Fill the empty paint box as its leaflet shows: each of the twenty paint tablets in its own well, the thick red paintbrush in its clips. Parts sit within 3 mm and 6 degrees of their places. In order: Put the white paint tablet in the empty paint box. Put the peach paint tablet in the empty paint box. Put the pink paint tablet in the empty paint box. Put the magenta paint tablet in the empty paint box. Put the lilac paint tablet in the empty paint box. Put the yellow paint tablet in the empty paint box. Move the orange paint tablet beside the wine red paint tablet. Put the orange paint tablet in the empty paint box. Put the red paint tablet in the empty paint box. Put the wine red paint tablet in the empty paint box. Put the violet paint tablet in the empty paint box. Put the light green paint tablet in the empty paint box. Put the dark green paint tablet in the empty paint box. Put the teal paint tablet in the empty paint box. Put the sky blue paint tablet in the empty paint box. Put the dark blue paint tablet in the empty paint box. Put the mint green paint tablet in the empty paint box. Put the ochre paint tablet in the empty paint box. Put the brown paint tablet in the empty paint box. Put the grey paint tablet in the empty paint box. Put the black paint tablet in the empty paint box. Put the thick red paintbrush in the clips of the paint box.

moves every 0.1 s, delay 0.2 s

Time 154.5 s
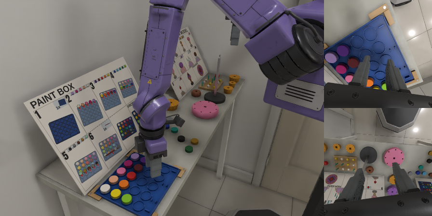C530 R574565495500600500477500403060e653499523 L496628383499600500538500407035e517493398

L535500540501493500500
L533500539500494500500
L533502538500495499500
L531503536500495499500
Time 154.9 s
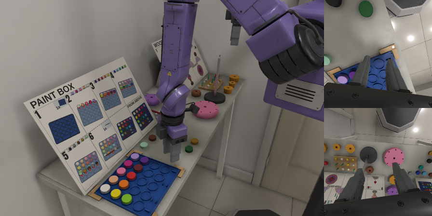C530 R574565495500600500477500403060e653499523 L510628398499600500546500411035e521489399

L529504532501496499500e490507495
L524506527
L518509521501499500500
L510512514
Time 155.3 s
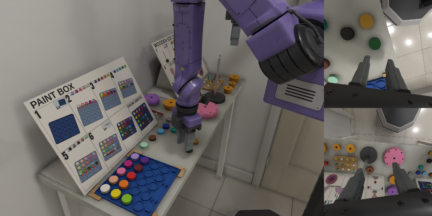C530 R575565495500600500477500403060e653499523 L522629411500600499551499414035e522490402

L505513508
L501509503
hold
hold
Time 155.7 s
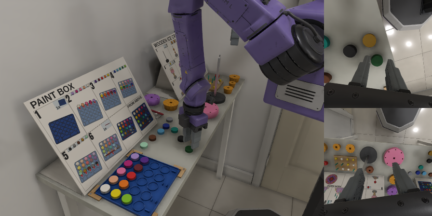C530 R574565495500600500477500403060e653499523 L526632417500600500552500415035e516496401

hold
hold
L500502500
L500504499
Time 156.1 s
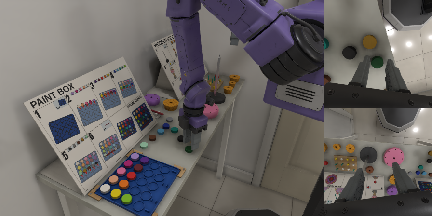C530 R574565494500600500477500403060e653500523 L527633417500600500552500415035e515497401

L500507499
L500508500
L500507500
L500506500
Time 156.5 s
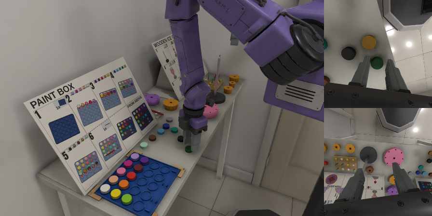C530 R574565495500600500477500403060e653500523 L527635417500600500552500415035e514499400

hold
L500502500
hold
hold
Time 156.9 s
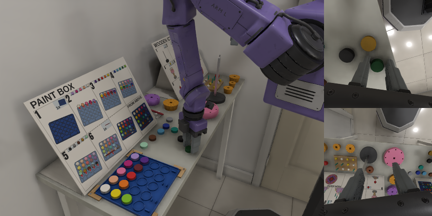C530 R574565495500600500477500403060e653500523 L527637417500600500552500415035e512501400

hold
L500500500500500500495
hold
L500500499500500500495
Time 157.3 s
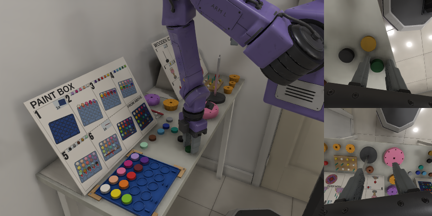C530 R574565495500600500477500403060e653500523 L527637417500600500552500415035e511502400

hold
L500500499500500500495
L500500500
L500500500500500500495
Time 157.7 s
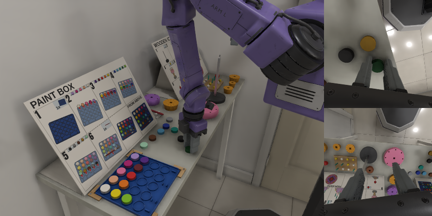C530 R574565495500600500477500403060e653500523 L526637417500600500552500415027e511502400

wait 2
L499495500
L498489499
L495482495
L491479490500501500500
L484482482500502500500
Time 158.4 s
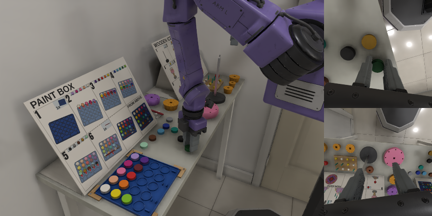C530 R574565495500600500477500403060e653500523 L526635416500600500552500415027e513500400

L477487474500504500500
L471492468500506500500
L467494464499507500500
L464496463499507500500
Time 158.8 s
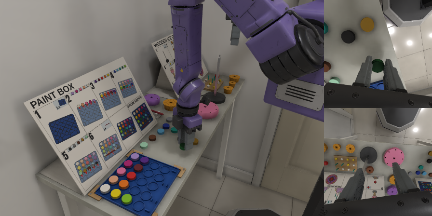C530 R575565495500600500477500403060e653500523 L520629409500600501549501413027e520491399

L462497463499507500500
L462499462500508500500
L463500460500508501500e486507489
L464500461500507501500
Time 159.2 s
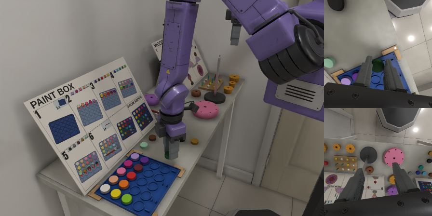C530 R575565495500600500477500403060e653500523 L506627396501600500541500409027e523490403

L464500463499507501500
L466501467499506500500
L469504469499505500500
L475508473
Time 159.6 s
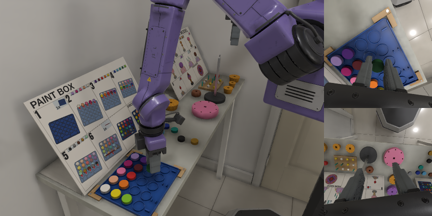C530 R574565494500600500477500403060e653500523 L493627382500600501532501405027e518493399

L480511477
L488513486500501501500
L495513492
L500509498
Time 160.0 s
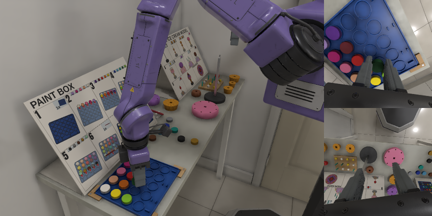C530 R574565494500600500477500403060e653500523 L484630373501600500529500404027e511498395

hold
hold
hold
L499502500
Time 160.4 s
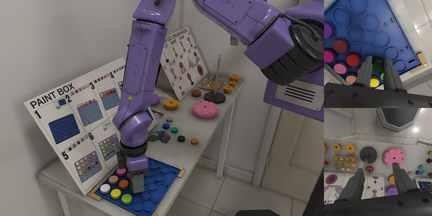C530 R574565495500600500477500403060e653500523 L484633371500600500528500404027e508501391

L498504500
L499505500
L499506501
L500506500
L500507499
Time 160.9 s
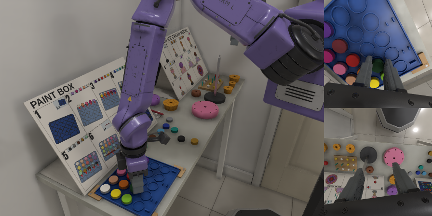C530 R574565495500600500477500403060e653500523 L483635371500600500528500404027e508502391

L501506499
L500505500
hold
hold
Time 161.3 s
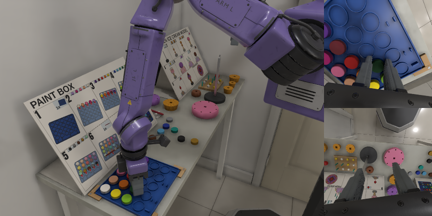C530 R575565495499600500477500403060e653500523 L483636371500600500528500404027e507503390

L500503499
L500502499
hold
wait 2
L500502499500500499515
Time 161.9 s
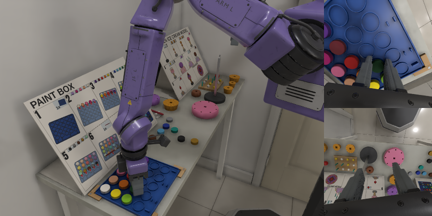C530 R575565495500600500477500403060e653500523 L483636371500600500528500404027e507503390

L500502499500500499507
hold
hold
hold
hold
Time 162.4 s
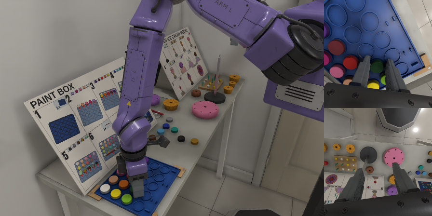C530 R574565495500600500477500403060e653500523 L483637371500600500528500404034e506504390

Le499498495
Le498496484
Le498494476
Le498495474
Le499496477
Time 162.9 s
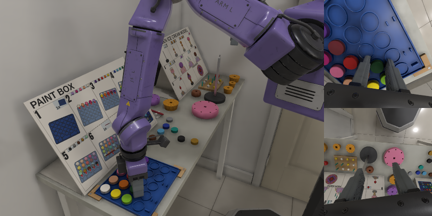C530 R574565495500600500477500403060e653499523 L483637371500600500528500404034e506503388

Le499497480
Le499498482
Le500498483
Le500499484
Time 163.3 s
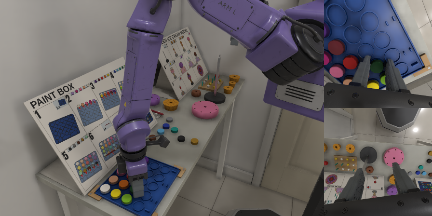C530 R574565495500600500477500403060e653500523 L483637371500600500528500404034e505502379

Le500499485
Le500499485
Le500500486
L500499500e501500486
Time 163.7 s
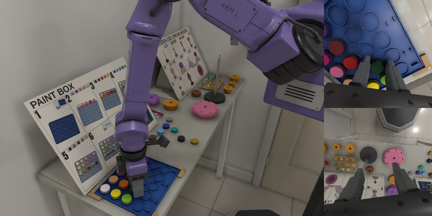C530 R574565495500600500477500403060e653499523 L483637371500600500528500404034e505501373

L500495500
L501490501
L503484506
L506482512
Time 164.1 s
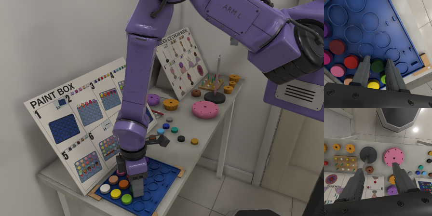C530 R574565494500600500477500403060e653500523 L483636371500600500528500404034e506501368

L509483523500501500500
L512486532
L515490539500502500500
L518492543500503500500
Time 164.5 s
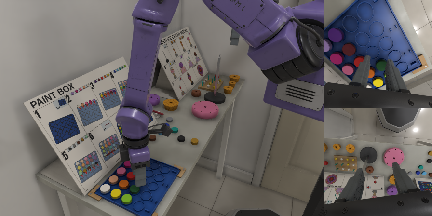C530 R574565494500600500477500403060e653499523 L485630377500600500528500404034e509495371

L521495545500504500500
L523497547500504500500
L523497550500504500500
L523497553500505499500
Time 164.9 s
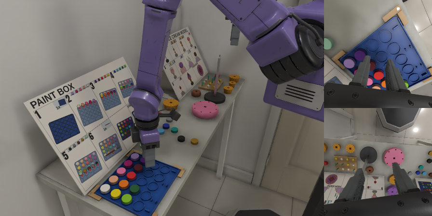C530 R574565495500600500477500403060e653499523 L492627392500600500524500403034e513492384

L523497554501505499500
L523500553501504500500
L523501550501504500500
L522502548501504500500
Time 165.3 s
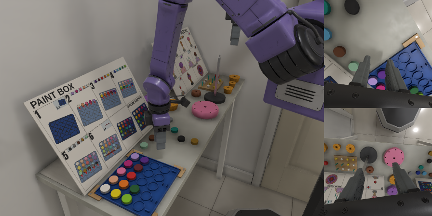C530 R574565495500600500477500403060e653499523 L500626412500600500519500402034e520491398

L521503546501504500500
L519504543500503500500e515508525
L518505540500503500500
L516507536
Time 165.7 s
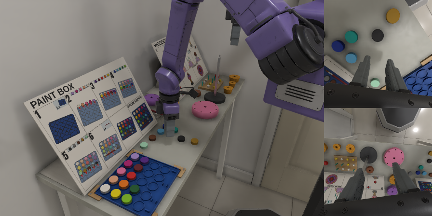C530 R574565495500600500477500403060e653499523 L508627429500600500514500401034e527492411

L514509531
L512511525
L508513515
L504513507
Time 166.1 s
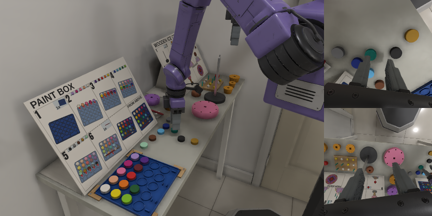C530 R574565495500600500477500403060e653499523 L514630442500600500512500401034e532496419

L501509502
hold
hold
hold
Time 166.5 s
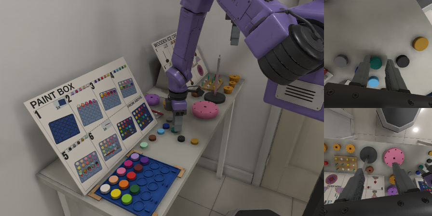C530 R574565495500600500477500403060e653499523 L516634445500600500512500401034e533500423

L500502500
L499504501
L498506501
L499506502
L500506501
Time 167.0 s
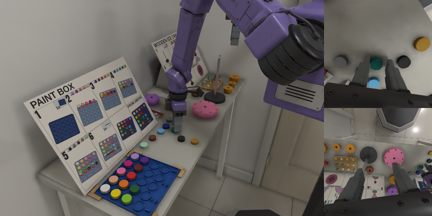C530 R574565495500600500477500403060e653499523 L516635445500600500512500401034e533500424

L500505501
hold
L499502501
hold
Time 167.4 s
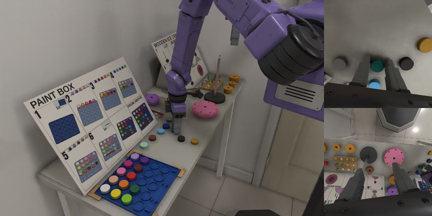C530 R574565495500600500477500403060e653499523 L515637446500600500512500401034e532502425

L500500500500501500495
hold
L501500500500500500495
L500500500
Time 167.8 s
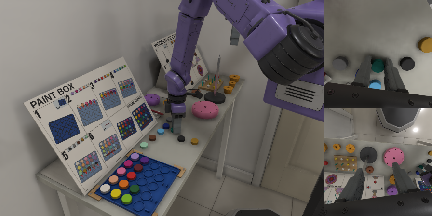C530 R574565495500600500477500403060e653499523 L515637446500600500511500401029e532503425

L500500500500500499495
hold
hold
hold
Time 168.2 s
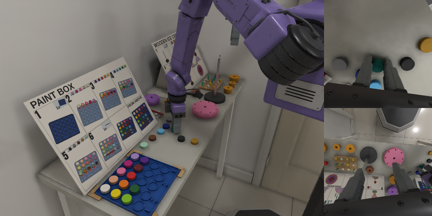C530 R574565495500600500477500403060e653499523 L515637446500600500511500401027e532503425

L499495499
L498488498
L497482494
L495479489
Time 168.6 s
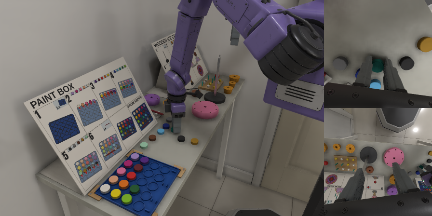C530 R574565495500600500477500403060e653499523 L515636446501600500511500401027e531503424

L491481479500499500500
L487485471500498500500
L483491462500496500500
L481495456500496500500
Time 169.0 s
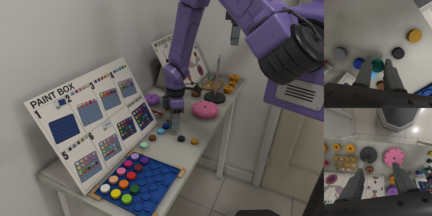C530 R575565495500600500477500403060e653499523 L513629441500600500512500401027e531496419

L480497452500496500500
L479497450499496500500
L479498448499495500500
L479498448499495501500
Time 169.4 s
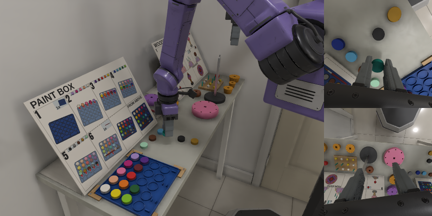C530 R574565495500600500477500403060e653499523 L506627425501600501517501401027e525492409

L480500448500495501500
L479502449500495500500
L480503451499496500500
L480503454499496500500
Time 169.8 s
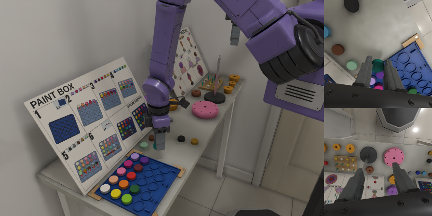C530 R574565495500600500477500403060e653499523 L498627406500600501523501403027e518491396

L482503456
L484504459500497500500
L487509465
L490513474
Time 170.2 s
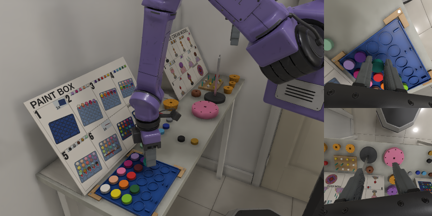C530 R574565495500600500477500403060e653499523 L491628389501600501527501404027e513492383

L495515484
L498514492499500501500
L500509498
hold
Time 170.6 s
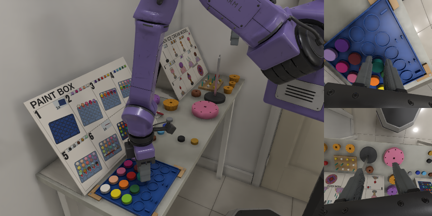C530 R574565494500600500477500403060e653499523 L488633380501600501528501404027e509496375

hold
hold
hold
L499501501
L499502501
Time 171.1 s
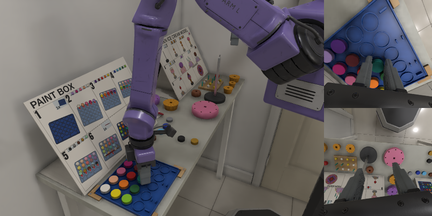C530 R574565495500600500477500403060e653499523 L488634380500600500528500404027e507498376

L499503501
L500504500
L501505500
L501505500
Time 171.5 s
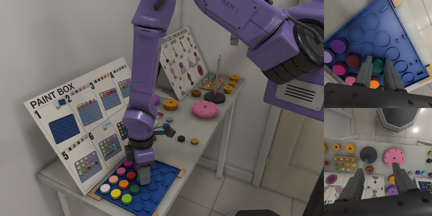C530 R574565495500600500477500403060e653499523 L487635380500600500528500404027e507499376

L500504500
hold
hold
L500501500
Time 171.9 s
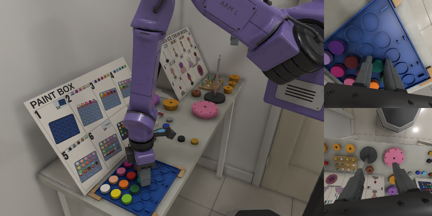C530 R575565495499600500477500403060e653499523 L488636380500600500528500404027e506500376

hold
L499500500
hold
hold
hold
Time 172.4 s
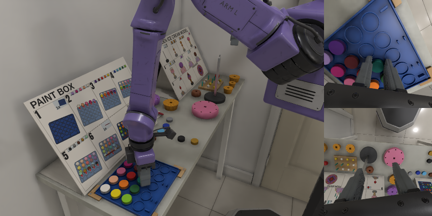C530 R574565495500600500477500403060e653499523 L488636380500600500528500404027e506500376

L500500500500500500514
L500500500500500500507
hold
hold
hold
